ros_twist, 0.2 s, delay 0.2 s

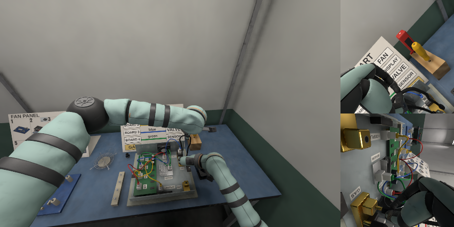R 498 -49 92, 72 16 -67, -14 99 8, 1, tips 14 29 104, 14 47 105, 5 38 53. L 508 -59 248, 0 -1 -100, -99 -15 0, 0, tips 15 -32 91, 16 -46 92, 5 -37 53. Base. Camera 122 2 644, 82 3 -57, 3 -100 0

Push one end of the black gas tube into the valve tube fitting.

right_twist: {linear: {x: 0.000, y: -0.003, z: 0.015}, angular: {x: 0.00, y: 0.00, z: 0.00}}
right_gripper: {position: 0.000}
right_thumb: {thumb_x: 0.002, thumb_y: 0.016, thumb_z: -0.001}
right_index: {index_x: 0.003, index_y: -0.012, index_z: -0.004}
right_middle: {middle_x: 0.000, middle_y: 0.000, middle_z: 0.000}
left_twist: {linear: {x: 0.000, y: 0.000, z: 0.000}, angular: {x: 0.00, y: 0.00, z: 0.00}}
left_gripper: {position: 0.000}
left_thumb: {thumb_x: 0.000, thumb_y: 0.000, thumb_z: 0.000}
left_index: {index_x: 0.000, index_y: 0.000, index_z: 0.000}
left_middle: {middle_x: 0.000, middle_y: 0.000, middle_z: 0.000}
cmd_vel: {linear: {x: 0.000, y: 0.000}, angular: {z: 0.00}}
